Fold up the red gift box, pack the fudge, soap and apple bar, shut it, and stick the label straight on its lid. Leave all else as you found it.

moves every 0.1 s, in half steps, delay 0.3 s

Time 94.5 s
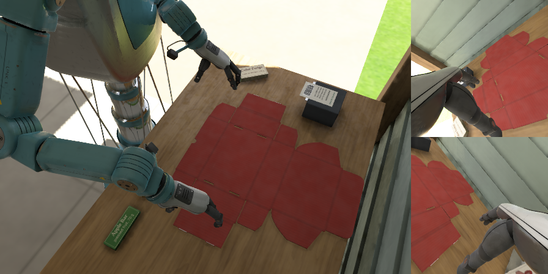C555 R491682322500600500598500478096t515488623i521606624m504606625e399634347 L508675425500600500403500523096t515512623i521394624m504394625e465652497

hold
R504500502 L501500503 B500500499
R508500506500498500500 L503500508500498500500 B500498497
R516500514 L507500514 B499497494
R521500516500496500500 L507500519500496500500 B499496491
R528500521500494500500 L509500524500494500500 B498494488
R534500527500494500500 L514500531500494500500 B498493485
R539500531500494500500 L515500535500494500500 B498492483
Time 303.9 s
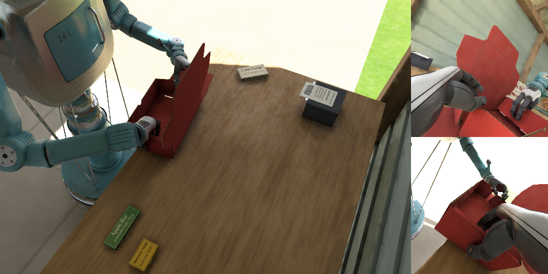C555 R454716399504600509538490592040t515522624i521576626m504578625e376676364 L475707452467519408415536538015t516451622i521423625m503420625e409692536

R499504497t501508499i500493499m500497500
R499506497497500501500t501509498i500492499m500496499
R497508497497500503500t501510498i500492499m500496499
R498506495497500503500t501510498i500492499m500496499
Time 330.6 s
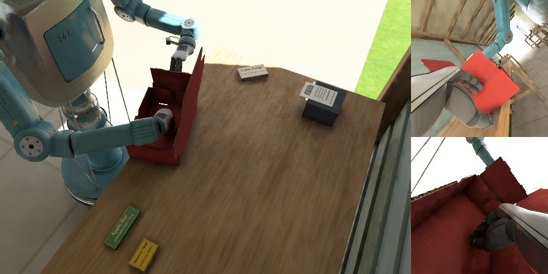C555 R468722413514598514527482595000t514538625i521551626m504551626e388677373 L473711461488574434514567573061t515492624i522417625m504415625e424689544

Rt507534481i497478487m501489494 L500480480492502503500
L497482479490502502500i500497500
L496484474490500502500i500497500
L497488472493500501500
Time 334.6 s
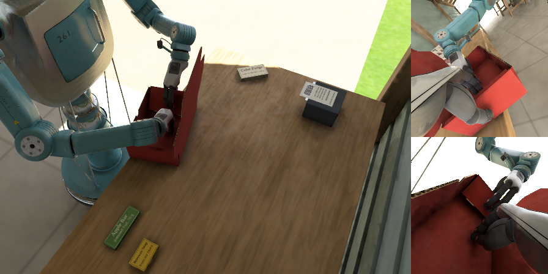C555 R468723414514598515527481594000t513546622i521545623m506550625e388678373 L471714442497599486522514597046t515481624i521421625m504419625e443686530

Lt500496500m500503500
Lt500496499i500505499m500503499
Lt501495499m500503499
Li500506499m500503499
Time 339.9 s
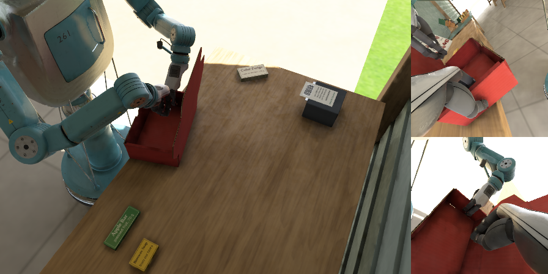C555 R467693408509599496542500591000t513547622i521546624m505550625e392668364 L472717445499600498523502597004t516461622i521442624m504442623e446685529

R508498493503506503500 L531504490500508500500
R508498493501504503500 L531504490500508500500
R506498492501504503500 L530504487500510500500
R507500490503504503500 L530506487500510500500
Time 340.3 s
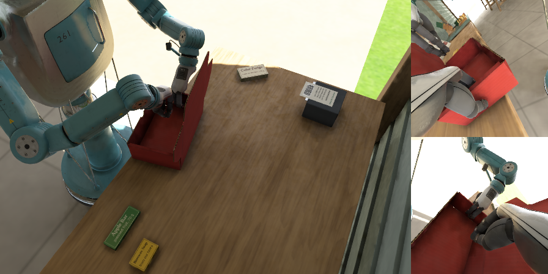C555 R468692407506600497545500589000t513547622i521546624m505550625e393667364 L478717443499600498529502596004t516460622i521442624m504442623e450683525

R507500490503504503500 L530504487500508500500
R507498490501504503500 L530504487501508498500
R507500490501506503500 L531504486501508498500t502479491i499516494m500509495
R507500490501506503500 L531504486500508500500
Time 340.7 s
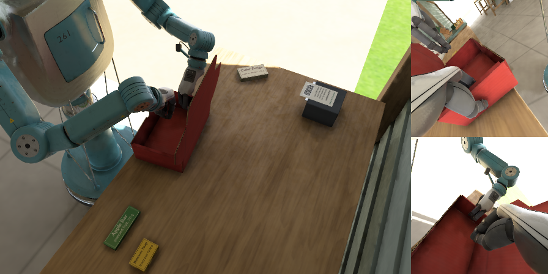C555 R469692405504600499548499588000t513547622i521546624m505550625e394667364 L484717440498600498536503593004t516460622i521442624m504442623e455680520

R508500493501504503500 L530504487500508500500
R508498493501504503500 L528504487500508500500
R507498490503504503500 L529504485500508500500
R507500490503504503500 L528502487499508497500
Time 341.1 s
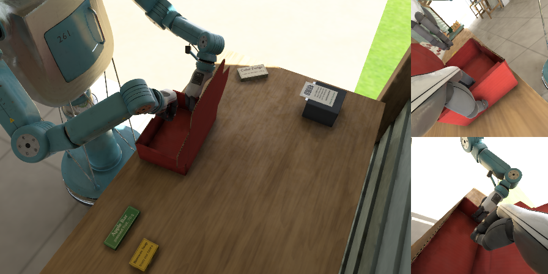C555 R470692403502600499551500586000t513547622i521546624m505550625e395666364 L491717437498600498541502591004t515461622i520443624m504442622e460676514

L517502492
hold
L502502501500500500500
hold
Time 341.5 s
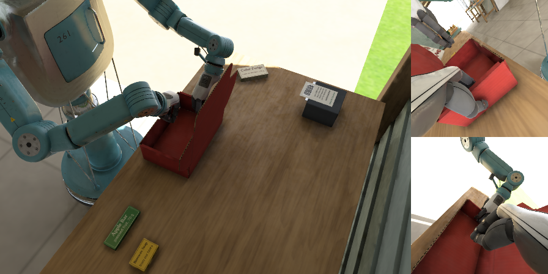C555 R472691401500600501554499584000t513547622i521546624m505550625e396665364 L496717434499600498547502588004t515461622i520443624m504442622e464672508

hold
L499504502495500491500t502481492i500514494
L497506503489500482500t501485495i500511495m501508496
L497508503488500479500t501488496i500509496m501507496
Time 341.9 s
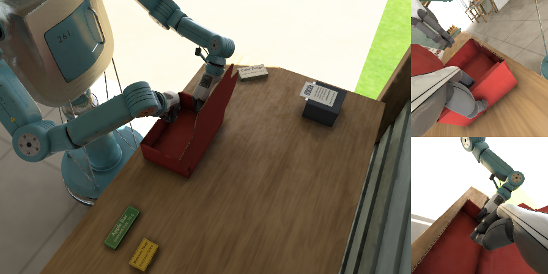C555 R472691401500600501554499584000t513547622i521546624m505550625e396665364 L496717434499600498547502588004t515461622i520443624m504442622e464671507

L497510503488500479500t501489497i500508497m501506497
L497510503488500479500t501490497i500507498m500505497
L498512504488500479500i500506499m500504498
L498514504488500479500i500505498
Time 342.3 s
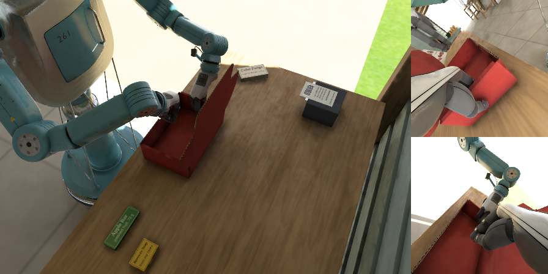C555 R472691401500600501554499584000t513547622i521546624m505550625e396665364 L496717434511599491547503588004t515462623i520443624m505442622e461675512

L498514504487500476500i500505498
L498514504486500474500t501491497
L498516504486500474500m500503499
L498516504489500477500i500505499
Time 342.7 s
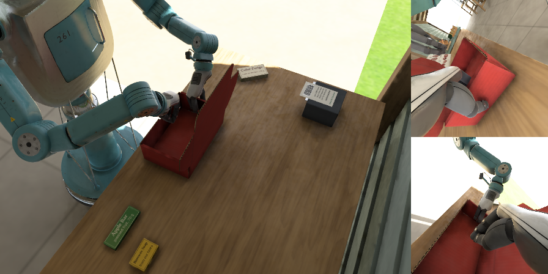C555 R472691401500600501554499584000t513547622i521546624m505550625e396665364 L496718434527594481548504588005t515462623i521443624m504442622e457679519

L498516504491500481500
L499518502493500486500
L499518502
L501518503
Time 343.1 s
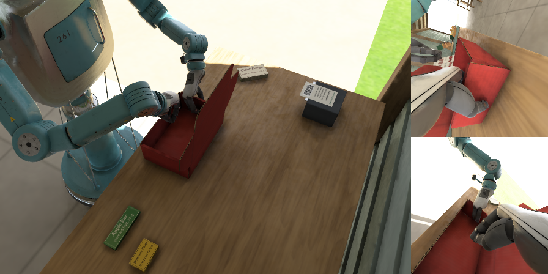C555 R472691401500600501554499584000t513547622i521546624m505550625e396665364 L496719434544586472549503587005t515462623i521442624m504442622e450683525

L502518501
L500520500
L499522502
L499526502t504491497i500506498m500504498
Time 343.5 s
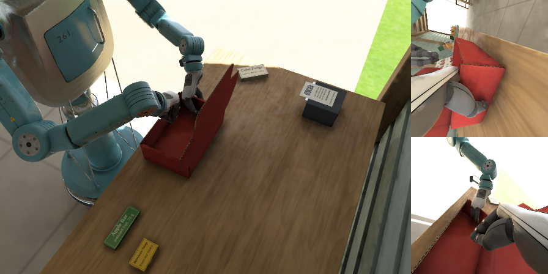C555 R472691401500600501554499584000t513547622i521546624m505550625e396665364 L496720434548583470549504587005t514462623i521442625m504442622e448684527

L499530502t503488496i500507497m500501501
L501530503
hold
hold
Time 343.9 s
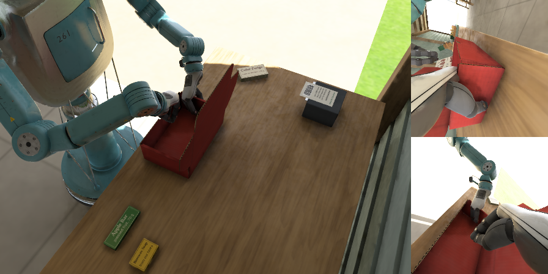C555 R472691401500600501554499584000t513547622i521546624m505550625e396665364 L496721434547583470548504587005t513462623i521443624m504442622e448684527

hold
hold
L499530502
L499532502
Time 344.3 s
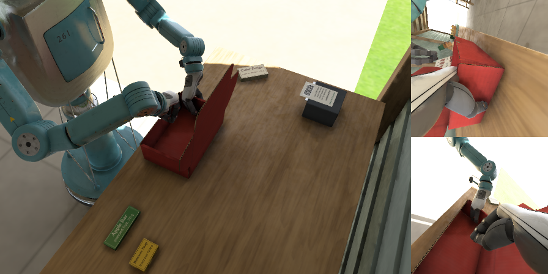C555 R471691401500600501554499584000t513547622i521546624m505550625e396665364 L496721434547583471548504588005t513462623i521443624m504441624e448684527

L499534502
L499536502
L499536502
hold
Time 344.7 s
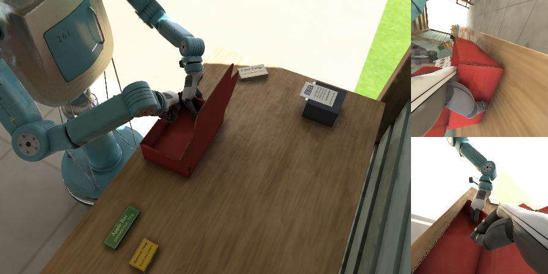C555 R471691402500600501554499584000t513547622i521546624m505550625e396665364 L496721434547583471548504588005t513462623i521443624m504442624e448684527

hold
L500530500
L500524500
L500518500501502498500
L499512502
L499506502
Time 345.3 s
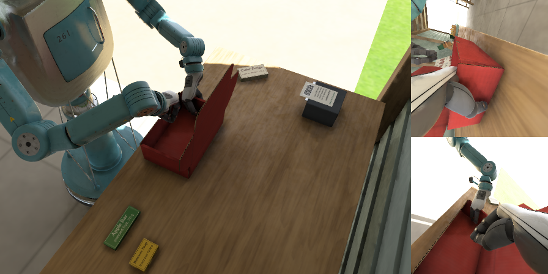C555 R471691402500600501554499584000t513547622i521546624m505550625e396665364 L496721434546584471548504588005t513462623i521443624m504442624e448684526

L500502500
L500502500
hold
L498502499500500500500
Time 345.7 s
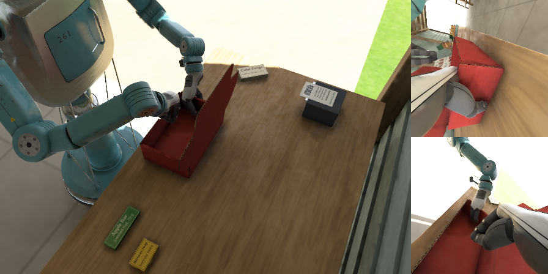C555 R472691401500600501554499584000t513547622i521546624m505550625e396665364 L496721434546584472548503588005t513462623i521442624m504441624e448684527

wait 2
L500502500t502491497i499506498
Lt501497499i500502499m500501500
Lt500501500i500499500m500499500
Lt500501500i500499500m500498500
Lt500502500i500498500m500498500
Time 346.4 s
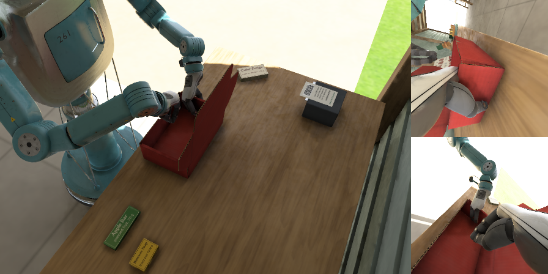C555 R472691401500600501554500584000t513547622i521546624m505550625e396665364 L496721434546584472548503588006t513462623i521442624m504441624e448684527

Lt500502500i500498500m500497500
Lt501507500i500494500m500494500
Lt501512501i500489501m500490501
Lt501512501i500491501
Lt501508501i500494501
hold
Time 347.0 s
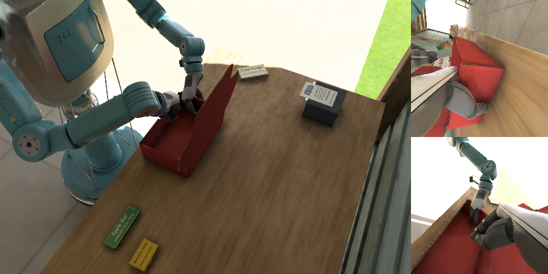C555 R472691401500600501554500584000t513547622i521546624m505550625e396665364 L496721434546584472548503588013t513466623i521438624m504437624e448684527

Lm500499500
Li500499500
hold
hold
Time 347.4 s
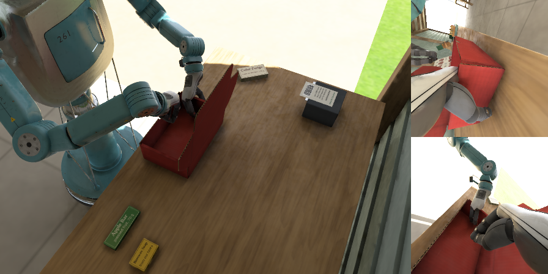C555 R472691401500600501554499584000t513547622i521546624m505550625e396665364 L496721434546584472548503588034t515477624i521429626m504429625e448684527

hold
L491482505499500502500e494502504
L482460511502500505500
L479450512504500506500
L484450510505500509500
L487448509506500511500
L490446508509498515500
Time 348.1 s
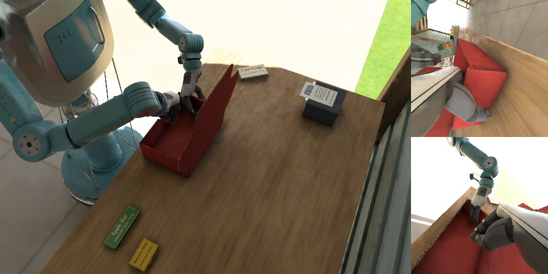C555 R472691401500600501554499584000t513547622i521546624m505550625e396665364 L494717435545585472548503588035t515478625i521428626m504428625e448684528

L492446507509496519500
L495448506511494520500
L498468504507496514500
hold
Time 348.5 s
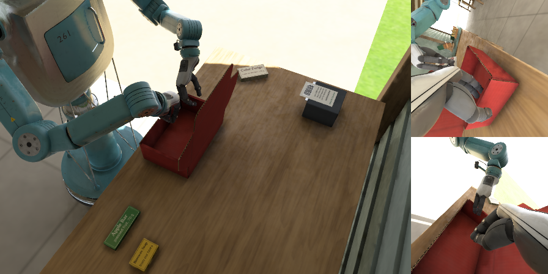C555 R472692401500600501554500584000t513547622i521546624m505550625e396665364 L490706438538590477547503588035t515478625i521428626m504428625e452681528

L500500500
hold
R497500497500504500500t507528484i497481489m500488493 L502500501t500503500i500498500m500498500
R483494479500516500500t505513493i499493496m499498497 L508494510504492506500t500508500i500492500m500492500
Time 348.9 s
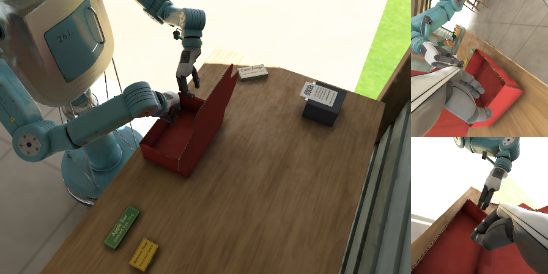C555 R472692401500600501554500584000t513547622i521546624m505550625e396665364 L489699439529594482544504590035t515478625i521428626m504428625e456679526

R466490458500528500500t503482503i501520503m500516501 L514486522507486510500t500513500i500487500m500487500
R458492448500534500500t503463504i500535503m500532503e437514473 L516484527508482512500t501517500i500484500m500483500
R454494446500536500500t503464504i499537501m501533501 L517486530508482512500t501516500i500485500m500484500
R455496449500536500500t501472500i498526499 L521488532508482512500
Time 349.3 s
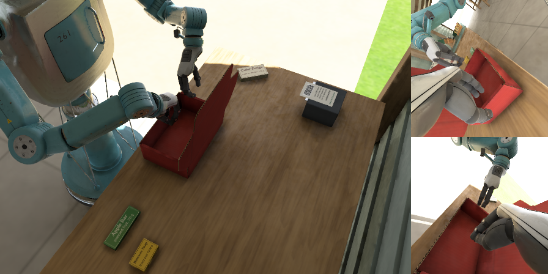C555 R469691398500600501560500580000t512548621i522547624m502551624e394665363 L491698441527595484541503591044t515482625i521424626m504424625e457678526

R456494451500536500500m501511498 L523490532506484511500e506494505
R456496451499534502500 L524492535506484511500
R458500452499534502500i500501500 L524494535505484509500
R458502452500534500500 L525494536503484508500
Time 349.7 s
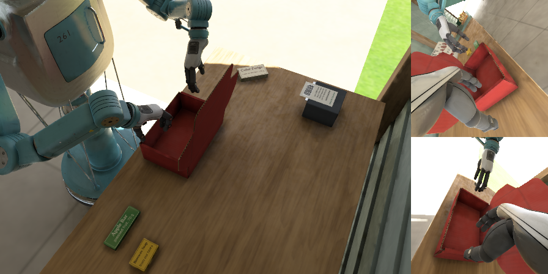C555 R460689387500600501580499560059t515511625i521585626m504584626e379668357 L494695448520598493528502596078t515499625i522407626m504406625e459676527

R456502451500534500500 L524498538503484508500
R456504453499532502500 L526500539501484507500
R457506454499534502500 L527502541501486507500
R459506455500534500500 L527502541501486507500
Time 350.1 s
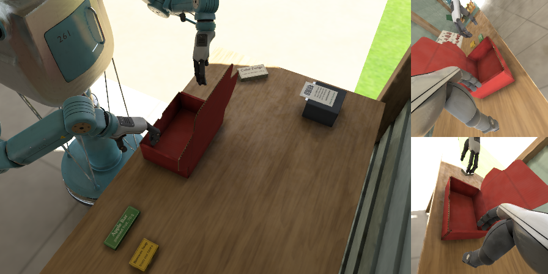C555 R450689376501600501593499538065t515507624i521587625m504587625e365667353 L500694456513599497516501599080t515501625i521406626m504406625e460675530

R457508454500534500500 L527500541501486507500
R457510454500534500500 L529500542501486507500
R457512456499536502500 L530500545499486506500
R457514454499536502500e449494510 L530500545499486506500
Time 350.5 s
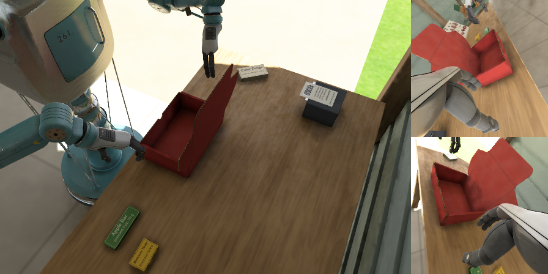C555 R441690366500600501599499513066t515507624i521587625m504587625e352665351 L505694465508600499505501600080t515501625i521406626m504406625e460674535

R459514455500536500500 L532502545500486504500
R459516455500536500500 L532504545501486503500
R457518454499536502500 L532506545501486503500
R457520456499536502500 L533508548500488504500
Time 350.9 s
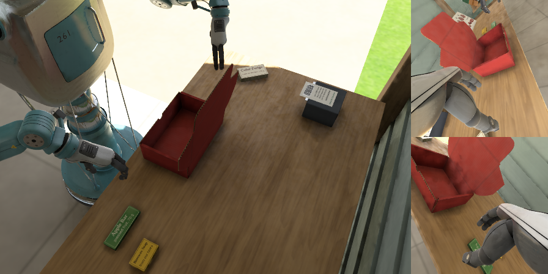C555 R431693356500600501599500486066t515507624i521587625m504587625e339662351 L512694475503600499495501600080t515501625i521406626m504406625e460672540

R461520460499534502500 L530508545501488503500e499496511
R476512476499522502500 L519504526
L506502507500498500500
hold
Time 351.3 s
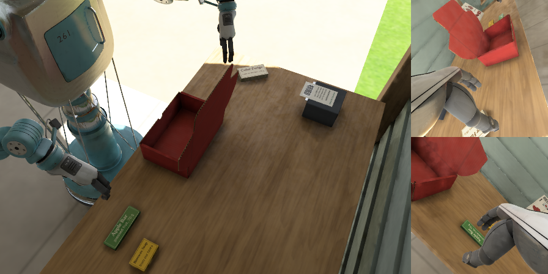C555 R422697346500600501591500459066t515507624i521587625m504587625e329662355 L518695485500600499485501599080t515501625i521406626m504406625e460670544

R500500500
hold
L500500500
B504500500
B517500500
B532499500
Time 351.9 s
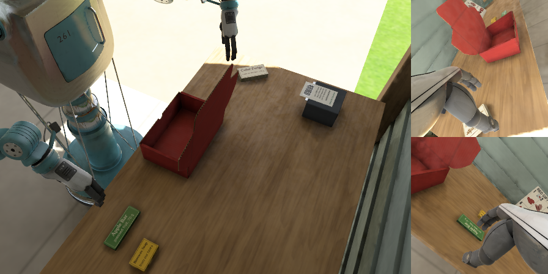C555 R420698344500600501589500454066t515507624i521587625m504587625e327663357 L520696487500600499483501598080t515501625i521406626m504406625e460670544

B540499500
B538499500
B526500500
hold
